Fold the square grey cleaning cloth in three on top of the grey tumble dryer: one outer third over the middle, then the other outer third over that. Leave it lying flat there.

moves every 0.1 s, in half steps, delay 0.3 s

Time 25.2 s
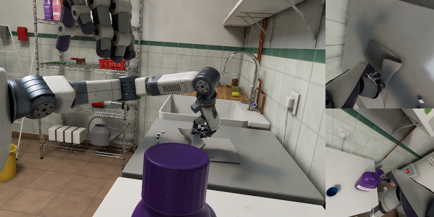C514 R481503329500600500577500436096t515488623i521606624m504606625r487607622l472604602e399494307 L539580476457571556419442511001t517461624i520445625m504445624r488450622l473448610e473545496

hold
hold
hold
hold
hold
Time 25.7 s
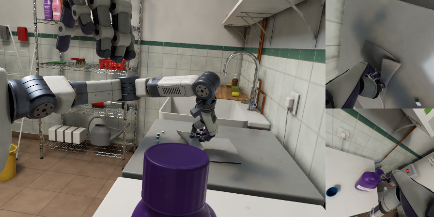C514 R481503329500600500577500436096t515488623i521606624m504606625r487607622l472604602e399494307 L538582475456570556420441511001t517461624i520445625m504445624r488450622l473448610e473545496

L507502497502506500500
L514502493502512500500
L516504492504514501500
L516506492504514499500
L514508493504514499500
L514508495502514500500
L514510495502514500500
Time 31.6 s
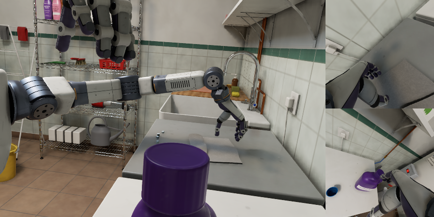C514 R481503330500600500577500436096t515488623i521606624m504606625r487607622l472604602e399494307 L570580481489599510401488507062t515492624i521416625m504415625r487415622l472413609e473545496

L510524509489494487500
L507518506
hold
L500500498500500498500
hold
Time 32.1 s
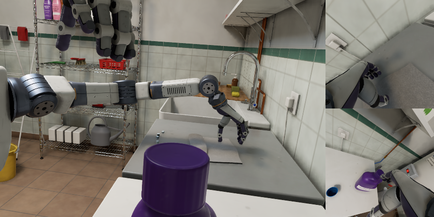C514 R481503330500600500577500436096t515488623i521606624m504606625r487607622l472604602e399494306 L574586483499600500400499503062t515492624i521416625m504415625r487415622l472413609e470550499

hold
hold
L500510502500500502500
L501520502
L501524502500500502500
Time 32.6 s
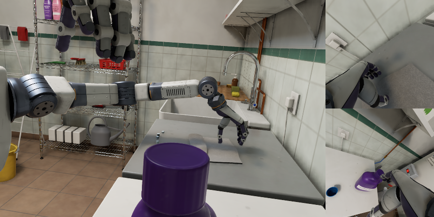C514 R481503330500600500577500436096t515488623i521606624m504606625r487607622l472604602e399494306 L574586482500600500400500503062t515492624i521416625m504415625r487415622l472413609e469551499

L501518502500500502500
L500514500
L500510498
hold
L500504500
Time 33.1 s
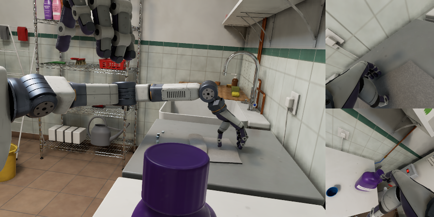C514 R481503330500600500577500436096t515488623i521606624m504606625r487607622l472604602e399494306 L574590483498600500400498503062t515492624i521416625m504415625r487415622l472413609e470550499

hold
hold
L500502500
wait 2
Lt500499500
L500502500500500498500
hold
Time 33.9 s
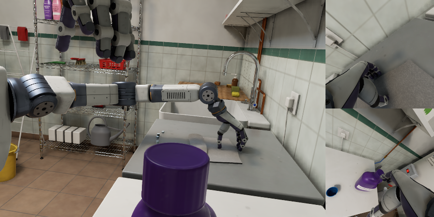C514 R481503329500600500577500436096t515488623i521606624m504606625r487607622l472604602e399494306 L574591483498600500400498503062t515492624i521416625m504415625r487415622l472413609e470551499

hold
Lt500494500i500506500m500505500r500505500l500506500
hold
Li500505500m500505500r500505500l500506500
Lt500495500i500505500m500505500r500505500l500505500
Lm500505500r500505500
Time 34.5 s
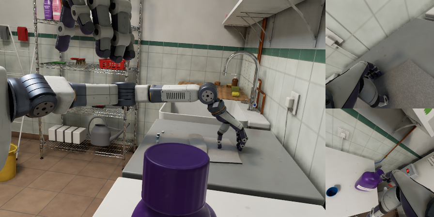C514 R481503329500600500577500436096t515488623i521606624m504606625r487607622l472604602e399494306 L574591483499600500400499503057t515490624i521419625m504418625r487417622l472417609e469551499

Lt500495500
Lt500499500i501500500m500501500r500504500l500503500
Lt501495500i500502500m500501500r500506500l500505500
Lt501491499i500505499m500503499
Ll501503500
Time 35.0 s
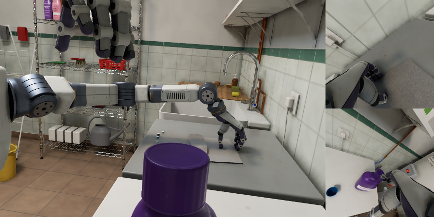C514 R481503329500600500577500436096t515488623i521606624m504606625r487607622l472604602e399494306 L574591483499600500400499503046t515485624i521425625m504425625r487424622l472423609e469551499

Lt500492499i500504500m500503500r500503500l501503500
Lt500497500m500502500r500503500l500503500
Lt500499500r500503500l500503500
Lm500502500r500503500l500503500
Lt500501500
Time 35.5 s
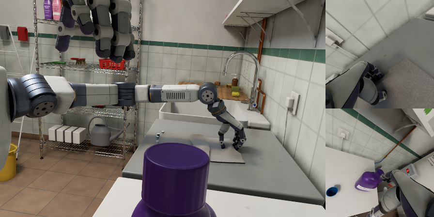C514 R481503329500600500577500436096t515488623i521606624m504606625r487607622l472604602e399494306 L574591483499600500400499503033t515477623i521430625m504428625r487431622l473429609e469551499

Ll500502500
Lt500496500i500503500m500502500r500501500
Lt500494500i500504500m500502500
Lm500502500r500501500l500501500
Lt500494499i500504500m500503500r500503500l500502500
Lt500495499m500503500r500503500l500503500
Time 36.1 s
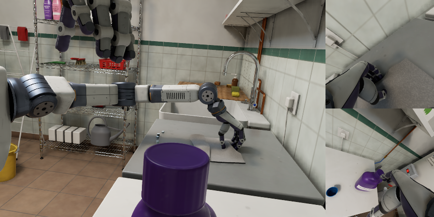C514 R481503329500600500577500436096t515488623i521606624m504606625r487607622l472604602e399494306 L574591483499600500400499503028t515475624i521433625m504432625r487435622l472433609e469551499

Lt500495499i500503499m500503499r500503500l500503500
Lt500496499i500503499m500503499r500503500l500503500
Lm500502500
L500500500
Lt501498500i500501500m500501500l500501500
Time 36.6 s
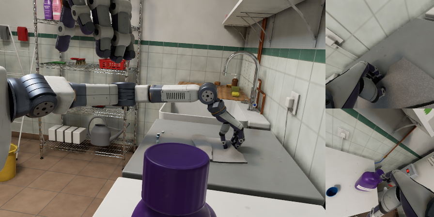C514 R481503329500600500577500436096t515488623i521606624m504606625r487607622l472604602e399494306 L574591483499600500400499503017t515468623i521438624m504436624r487439622l472437609e469551499

Lr500501500
Lt500498500i500501500m500501500l500501500
Lm500501500r500502500l500501500
Lt500498500i500502500m500502500l500502500
Lt500496499i500503500m500502500
Lt501496499m500502500r500501500
Lt501496499i500503500m500502500r500502500l500501500
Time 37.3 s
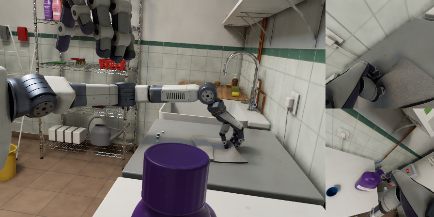C514 R481503329500600500577500436096t515488623i521606624m504606625r487607622l472604602e399494306 L574591483499600500400499503011t515466623i521440624m504439624r487442622l472440609e469551499

L500500500l500501500
L500500502t500496500m500502500l500502500
Li500503499r500501500
Lt500495499m500502500r500502500l501502500
L500500500i500504499m500502500r500503500l501502500
Lt500495499
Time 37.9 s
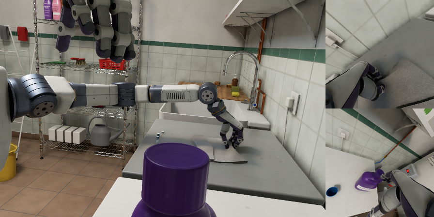C514 R481503329500600500577500436096t515488623i521606624m504606625r487607622l472604602e399494306 L574591483499600500400499503005t516462623i521443625m504442624r487444622l472443609e469551499

Li500505499m500502500l500502500
Lr500501500
L500498500t501488496i499509498m500504499r500502500
L502496500t501484494i499511496m500505498l500501500
L500492500499500496500t501483494i499511496m500505498l500502500
L498488500500500490500t501482493i499511496m500505498r500502500
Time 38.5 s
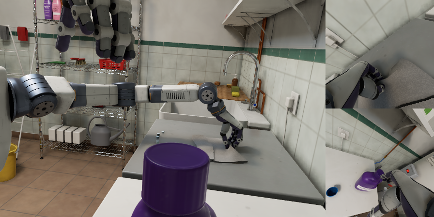C514 R481503329500600500577500436096t515488623i521606624m504606625r487607622l472604602e399494306 L574591483499600500400499503003t516462623i521444625m504444625r487447622l473446609e469551499

L494486501500500484500i499512496
L490484500499500479500m501506498l500501500
L485482501498500475500l500501500
L484480500499500471500t502481493i500513495r500501500l500501500
L481482502499500471500m500506497l500501500
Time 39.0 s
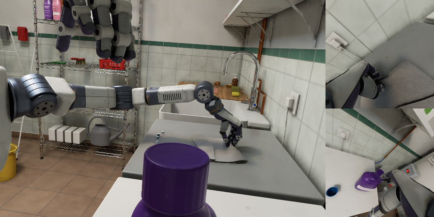C514 R481503329500600500577500436096t515488623i521606624m504606625r487607622l472604602e399494306 L573588483510600500401510503002t516461623i521444626m504445625r487450622l472448609e465558501

L479482501499500471500i499513495
L477484501501500471500m500507497r500501500l500501500
L475488500501500471500
L473492500498500473500e450548503
L473494500498500475500i499514495
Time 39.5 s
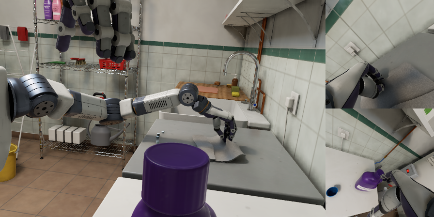C514 R481503329500600500577500436096t515488623i521606624m504606625r487607622l472604602e399494306 L569583483535594499406535503001t516460623i521444626m504445625r487451622l472449609e454574503

L482496500498502481500
L492498500
L498500500500500498500t501481492i499515494l500501500
hold
hold
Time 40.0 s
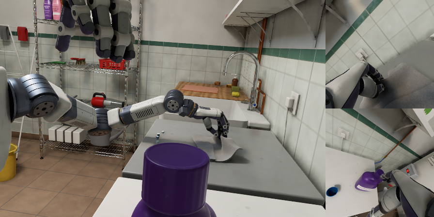C514 R481503329500600500577500436096t515488623i521606624m504606625r487607622l472604602e399494306 L564581483552586498414552503001t516460623i522444626m504445626r487452622l472450609e444583503

hold
Lm501508497
hold
Lr500501500
hold
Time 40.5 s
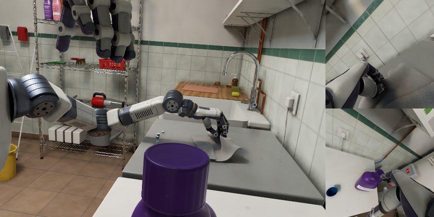C514 R481503330500600500577500436096t515488623i521606624m504606625r487607622l472604602e399494306 L564581483551586498414551503001t517460623i523444626m504445626r487452622l472451609e444583503

hold
hold
hold
hold
hold
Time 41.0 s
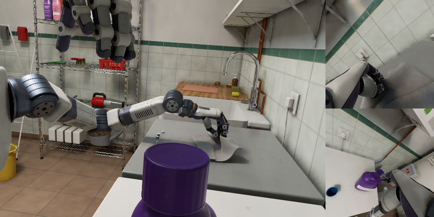C514 R481503329500600500577500436096t515488623i521606624m504606625r487607622l472604602e399494306 L564581483551586498414551503001t517461624i523444626m504446626r487452622l472451609e444583503

hold
hold
hold
hold
hold
